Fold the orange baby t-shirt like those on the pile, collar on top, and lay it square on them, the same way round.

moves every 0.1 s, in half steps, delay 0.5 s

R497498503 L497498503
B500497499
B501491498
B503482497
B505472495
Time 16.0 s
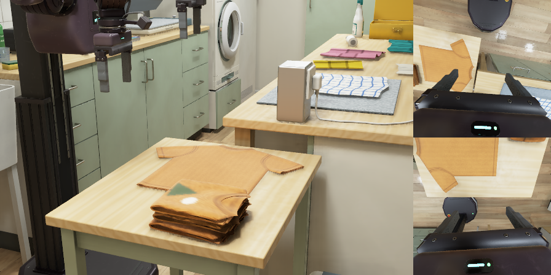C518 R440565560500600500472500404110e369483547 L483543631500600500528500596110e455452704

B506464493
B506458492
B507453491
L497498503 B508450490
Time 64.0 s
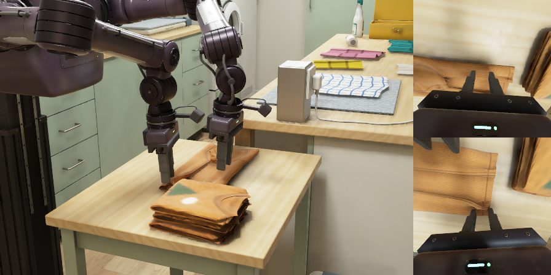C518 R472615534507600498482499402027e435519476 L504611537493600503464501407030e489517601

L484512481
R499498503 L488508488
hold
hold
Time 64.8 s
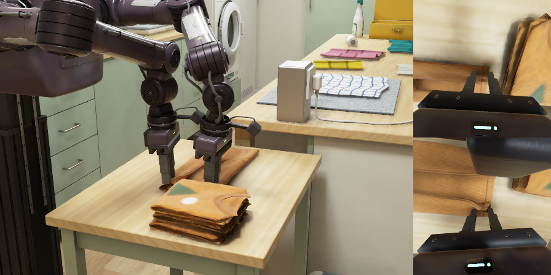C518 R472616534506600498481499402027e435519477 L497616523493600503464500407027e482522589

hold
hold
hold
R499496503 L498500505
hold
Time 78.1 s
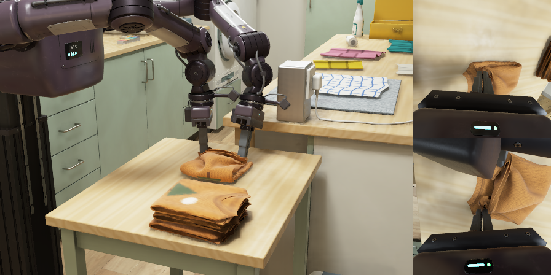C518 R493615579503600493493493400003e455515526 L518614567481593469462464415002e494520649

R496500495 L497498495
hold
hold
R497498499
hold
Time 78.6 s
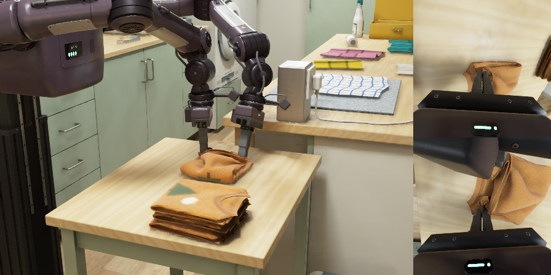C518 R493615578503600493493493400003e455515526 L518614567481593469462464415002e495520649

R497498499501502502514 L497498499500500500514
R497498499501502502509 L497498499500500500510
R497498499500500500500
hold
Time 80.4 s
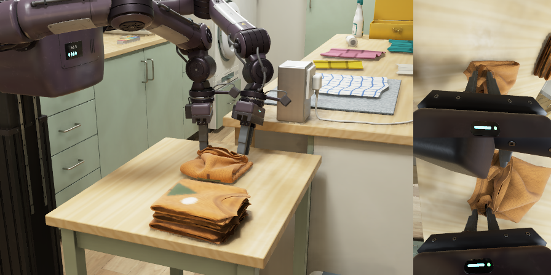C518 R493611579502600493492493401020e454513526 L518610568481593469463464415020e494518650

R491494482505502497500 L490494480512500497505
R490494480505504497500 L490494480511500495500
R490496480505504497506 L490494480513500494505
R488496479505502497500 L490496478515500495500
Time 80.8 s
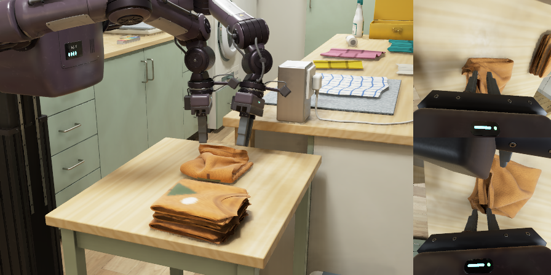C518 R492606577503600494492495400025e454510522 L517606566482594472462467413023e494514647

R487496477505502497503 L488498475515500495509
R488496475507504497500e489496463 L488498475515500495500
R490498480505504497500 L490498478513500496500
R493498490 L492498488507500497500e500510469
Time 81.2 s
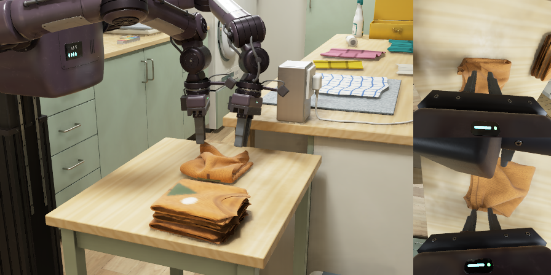C518 R491605573505600499489499401031e453510514 L516605562486597481461477411025e495512639

Le505522491
R497500499 L498500501502500499500
R495500489504502498505 L495500489507500497505
R490500478507502497500 L489502477512500497500e490490443
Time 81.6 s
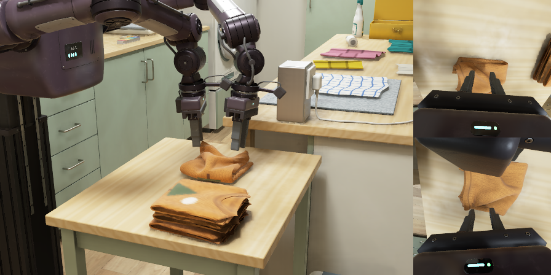C518 R488605568507600503487504401034e450509506 L514605557489599492461488409034e495510628

R486502471507502497500 L485502469513500496500e486484434
R487504473505504497500 L486502471514500493500
R487508477505504497500 L487504477513500494497
R488510479504502498497 L488510479511500495500
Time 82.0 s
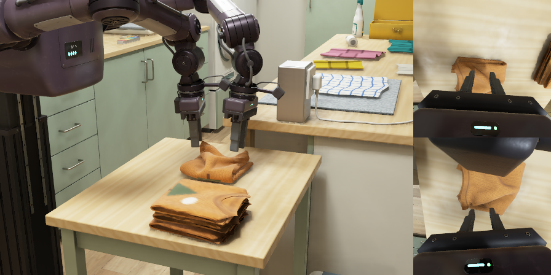C518 R488605567508600504486505401034e450509504 L514605556491599495460492408034e495512625

R490510480504502500500 L490512478511500495500
R491512482506502499500 L490512478512500497500
R491512482505502497507 L489512481512500497500
R489512483504502498500 L489512481509502496500
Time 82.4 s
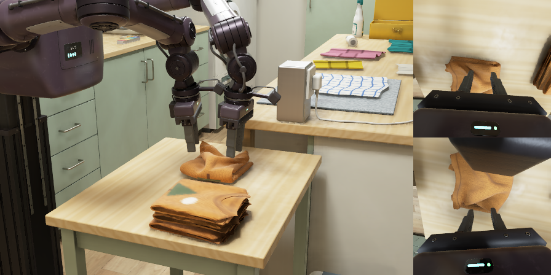C518 R485606561510599508484510402039e446511495 L511606549494600506460503408039e492510612

R490510485504502498500 L490510485507502497500
R495508489 L492508488505500497500
R496504495 L495504494504500498500
R497502499500502500500
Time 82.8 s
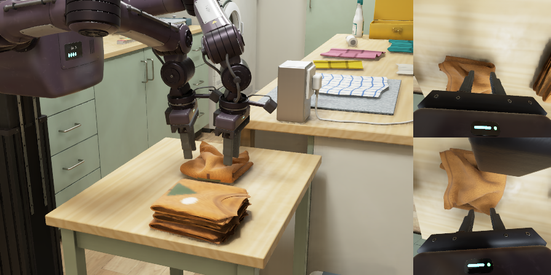C518 R484609557511599512483514402036e443513489 L509609544497599514461512409036e488513600

hold
R499498503500500500500
hold
hold
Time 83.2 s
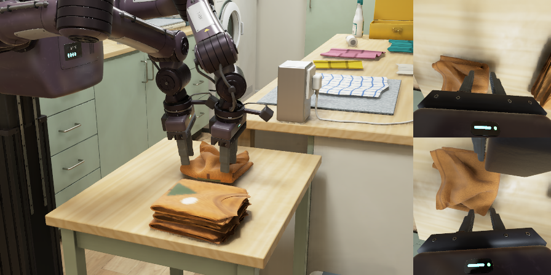C518 R483611554512598514482516403036e441514485 L508611541499598519460517410036e484515593

hold
hold
L497498504
R499500503 L496498506
hold
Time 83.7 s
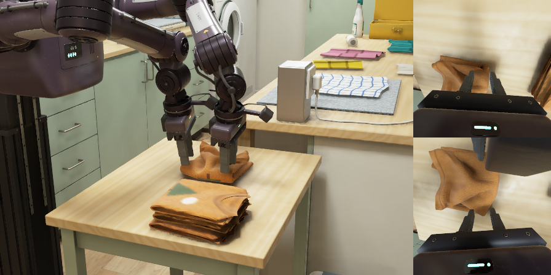C518 R483611554512598514482516403036e441514485 L508611541499598519460517410036e484515593

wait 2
R502500499499498498500 L496500502500496500500e499516494
R505500496 L494502501501492502500e497522490
R505504493499496498500 L494504501502490504500e494520487
R504506494498496496500 L494506501504488503500
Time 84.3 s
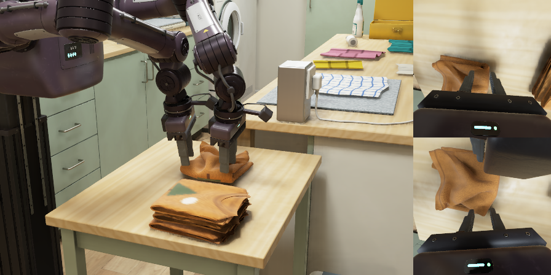C518 R483611554512598514482516403036e441515485 L508611542499598519460517410036e485514594

R503506496498496496500 L494506501503490501500
R501506502 L495508503
R500510504 L496510506500498500500
R500510504 L497510508
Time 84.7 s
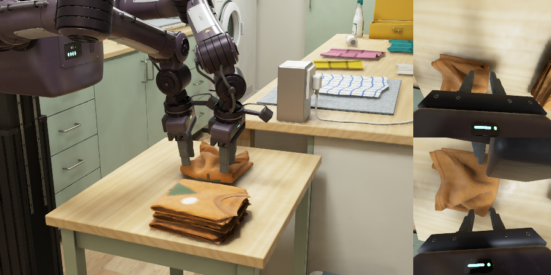C518 R484611554513598514483516403036e441515485 L507611541498598519464517408036e485517593

R499506503e504498505
Le498512496
hold
hold
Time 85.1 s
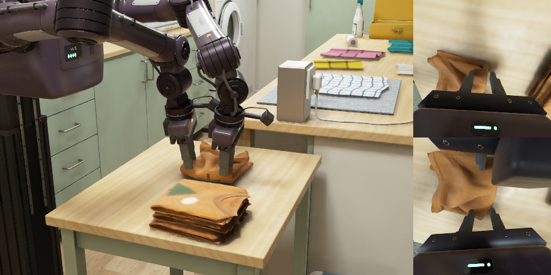C518 R484613553514598513486515402036e441516485 L506613541496598521469518407036e484519592

hold
hold
hold
hold
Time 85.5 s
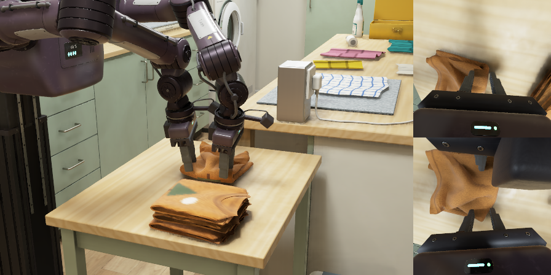C518 R485615553514598513486515402036e441516485 L506615542495598521469518407036e484521592

R498500501 L499500503
R499502503 L497504504
R499504503 L497504504
R499504503 L497504504
R501504502 L497504504
R501504502 L497506504
R499504503500500500494 L497504504500500500495
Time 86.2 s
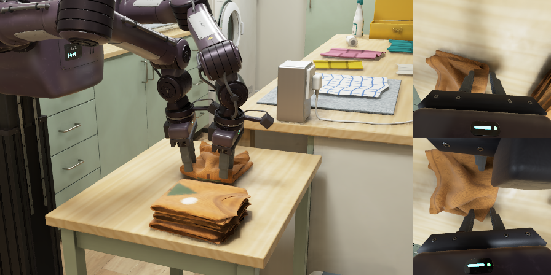C518 R485615553514598513486515402036e442516485 L506615542495598521469518407036e484521592

R499504503 L497504504
R499504503 L497504504
R499504503 L497506504500500500505
R499504503 L497506504
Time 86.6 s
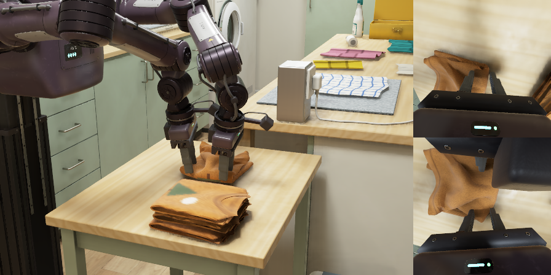C518 R485616553514598513486515402036e442517486 L506616542495598521469518407036e485522592

R499504503 L497504504
R498504501500500500496 L498504505498500501494
R498504501 L498504505
R499504503 L497504504
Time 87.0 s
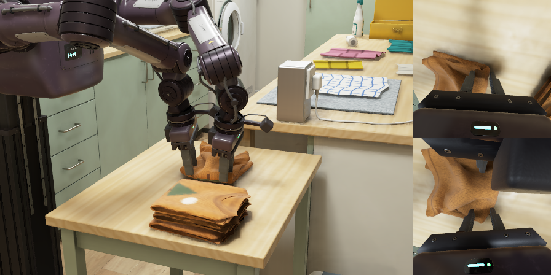C518 R485617553514598513486515402030e442517486 L506617542495598521469518407031e484522592

R499504503
L497502504
R498502501
R498504501500500500496 L499502503500500500496
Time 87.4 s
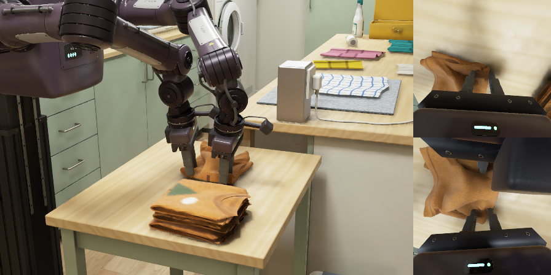C518 R485618554514598513486515402026e442518486 L506618543495598520469518407031e485523593

L498504501
R498502501500500500496 L496504502
hold
R499504503
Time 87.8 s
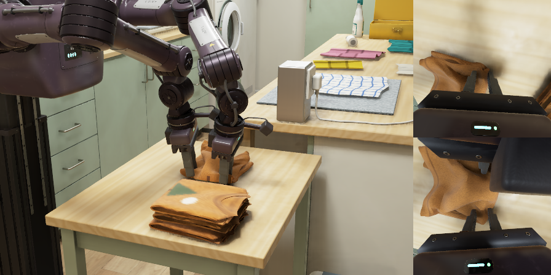C518 R485619554514598513486515402026e442518486 L506619543495598520469518407026e485523593

hold
R498504501498500501494 L496504502500500500494
hold
R500504500500500500500
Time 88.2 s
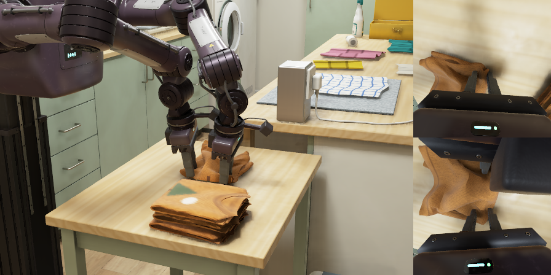C518 R485619554514598513486515402022e442519486 L506619543495598521469518407022e485523593

hold
R498504501500500500496 L498506501498500501495
hold
L499504503
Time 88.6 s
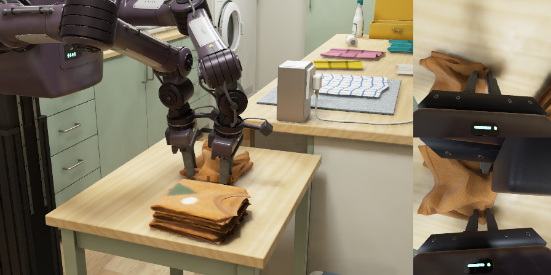C518 R485619554514598513486515402017e443519487 L506619543495598521469519407018e485523592

hold
R498504501500500500495 L498504501500500500494
hold
hold
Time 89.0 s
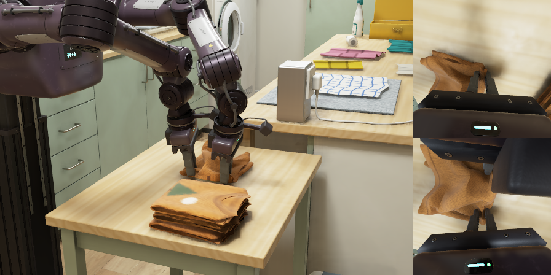C518 R485619554515598513486515402014e443519487 L506619543495598521469518407014e485523592

hold
R498504501498500501497 L499504503498502501497
L499504503498502501497
R498506501500500500503
hold
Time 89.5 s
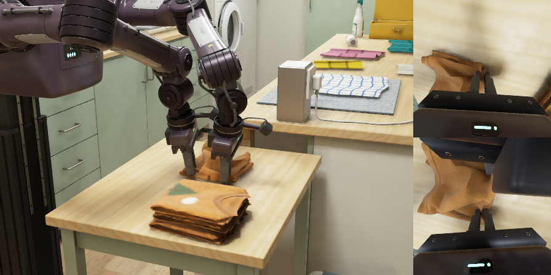C518 R485619554515598513486515402009e443519486 L506619543495598521469519407010e484523592

R498504501501500502495
hold
hold
L498504501
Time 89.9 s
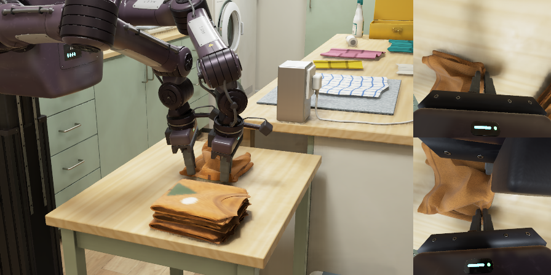C518 R485619554515598513486515402005e443519487 L506619543495598521469519407008e485523592

hold
hold
hold
hold
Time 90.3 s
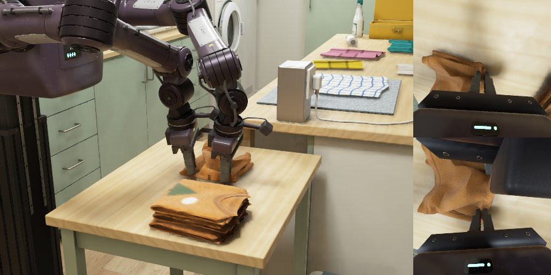C518 R485619554514598513486515402006e443519486 L506619543495598521469519407008e485523592

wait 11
R498506501
hold
R498504501
hold
hold
hold
hold
hold
hold
hold
hold
hold
hold
R498506501
hold
R498504501
hold
hold
hold
hold
hold
hold
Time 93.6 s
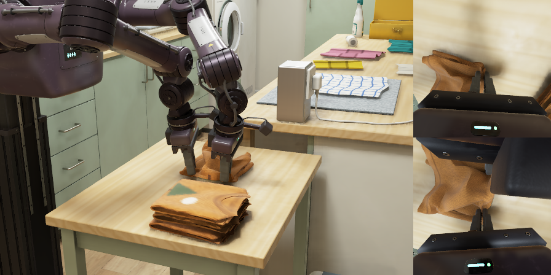C518 R485619554514598513486515402004e443519486 L506619543495598521469519407008e485523592

hold
hold
hold
R498506501
hold
R498504501
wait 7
R498506501
hold
hold
R498504501
hold
hold
R499496503496502497500 L499496503497500495500
R499486503493502495500 L499488503497500493500e509480514
R500480504494500496500 L500480504496500495500e506474513
R497474504 L500474504e505474511
R497470504499498503500 L498470505498500501500e501474506
R499468503497498504500 L498468505498500501500e501476506
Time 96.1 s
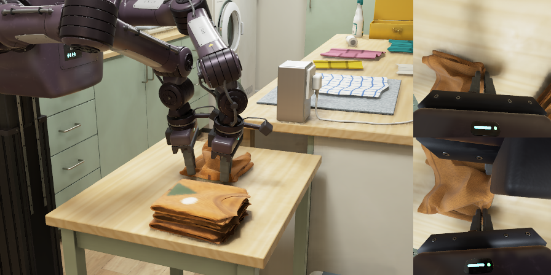C518 R485618554515598512485515402004e443519487 L506618543497598521469519407008e485522593

R499466503 L499466507498500501500e500474509
R500464504496498502500 L499464507496500502500e500472509
R499464503 L498462505496498502500e499472507
R498460505496498502500 L500458504496498502500e497472508
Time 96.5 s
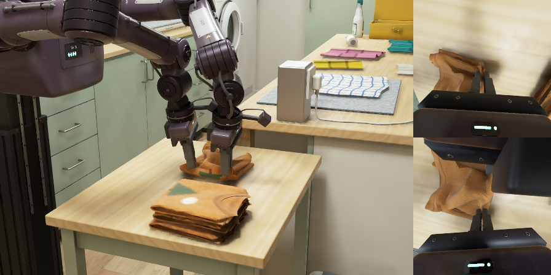C518 R486613554516598510486512402004e443515488 L506613544498598518469517406008e486516596

R497458504496496502500 L499458507497498504500e496470511
R499456503495496504500 L500456509495496504500e495464513
R499454503495494503500 L502454508495496503500e496462515
R496454502495494503500 L500454509495494503500e497468517
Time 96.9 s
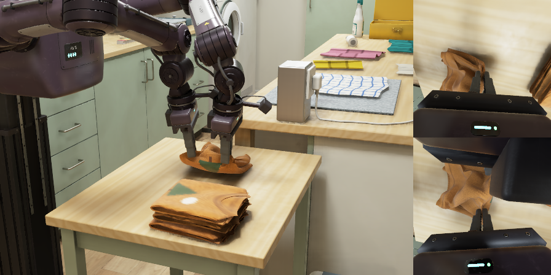C518 R486606555514599508487510401004e443510489 L507605544497599516470515406008e487509599

R496454500495494503500 L499454507495494503500e494470516
R497454499495494503500 L501454506495494503500e492468515
R498456496495494503500 L501456506495492503500e494474514
R498458496496492502500e490464512 L501460506496492502500
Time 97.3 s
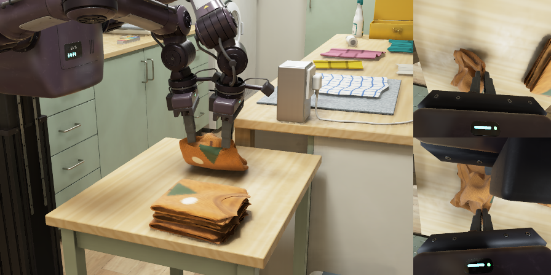C518 R486596555512599505490506401004e442504491 L507596546495599513472511405008e486501603

R499462494496492502500e486456513 L503462505496490502500
R501464493496492502500e489466510 L504464505496488502500
R503466492496492502500e492478506 L507466505496486500500e496486511
R505470491496490502500e491482504 L507468505496486500500e491480509
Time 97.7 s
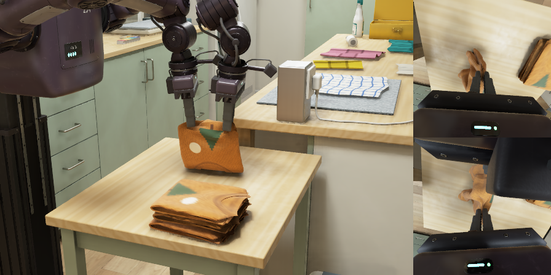C518 R486586555510599502495503400004e441498493 L508586547492599508476506403008e485493608

R504472489498490501500e487476506 L506472504496486502500e493486503
R504474489497492499500e485468510 L506474504496488502500
R504476489497492499500e488474508 L508476503497488499500
R505480491498492501500 L505480502497488499500
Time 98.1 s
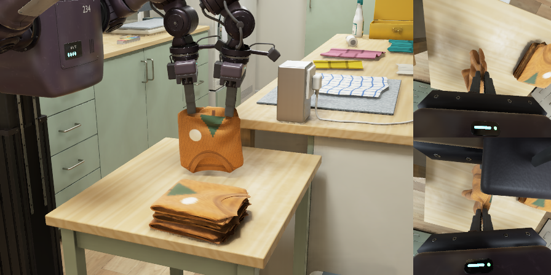C518 R486578553509600500501500400004e438490495 L509578548491599504485503401008e484489612

R502488495 L501490502
R499496498 L498496501500498500500
hold
hold
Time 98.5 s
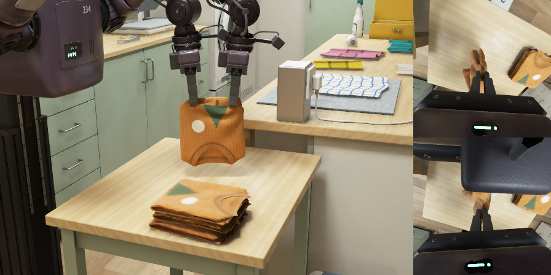C518 R488572551509600499508498400003e435484496 L511572548490599501495500400007e483486614

hold
hold
hold
hold
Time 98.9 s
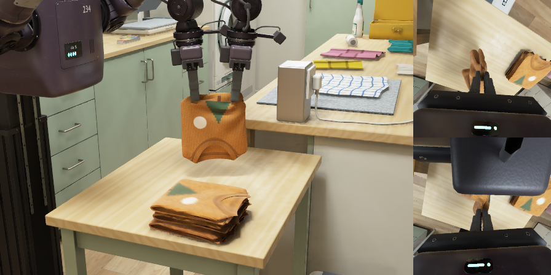C518 R488571550508600499510498400003e435484496 L512571548490599500498500400007e483486615

hold
hold
hold
hold
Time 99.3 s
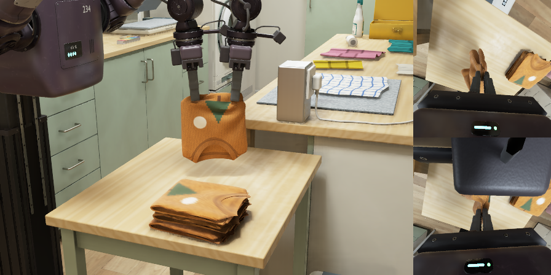C518 R488571550508600499510498400003e435484496 L512571549490599500498500400007e483486615

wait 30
Le496498491
Le486484489
Le478472486
Le475470485
L498498501e475474485
Le475476485
Le477480485
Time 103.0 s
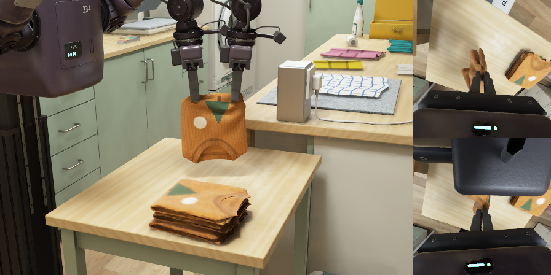C518 R488571550508600499510498400003e435484496 L512571548490599500498500400007e482484614

R503496496499494498500 L503496501500494500500
R507494492499488498500 L508494498500488500500
R510494488499486498500 L511494499498486501500
R511494486499486498500 L511494499498484501500
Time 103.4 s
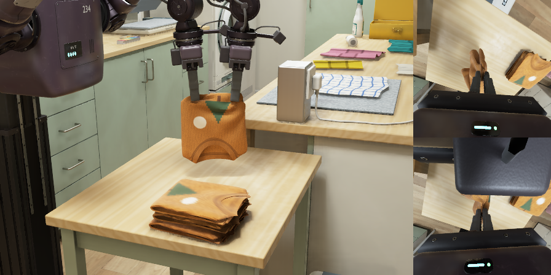C518 R488571550508600499510498400003e435484496 L512571548490599500498500400007e476477612

R512494483499484498500 L513492500497482499500
R514492482497482499500 L513492500497480499500
R515492481497482499500 L513492500499478498500
R516492483497482499500 L515492499499478498500
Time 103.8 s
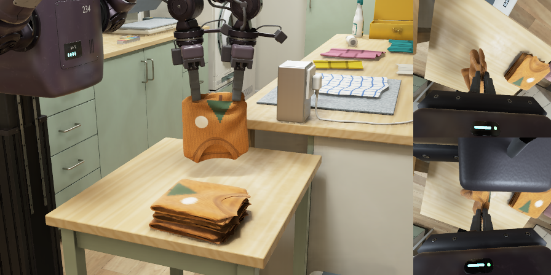C518 R490570549509600499516498401003e434483495 L513570548490599500504500400007e475476612

R519492480499480498500 L515492499497478499500
R521492479499478498500 L515492499498478501500
R523492478497478499500e500494509 L517490498497476499500
R524490477497478499500e501492511 L517492498497474499500
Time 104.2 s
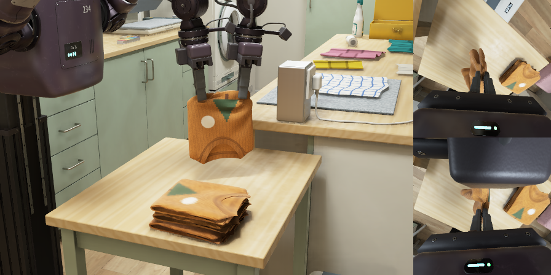C518 R493569545510599499528497404003e433482495 L517569548490599497518499402007e476478613

R524490477499476498500e502496508 L518492500497474499500
R526492476499476498500 L519492498497474499500
R528494475496476497500 L517492494498472496500
R530494474496474497500 L517492494498472496500
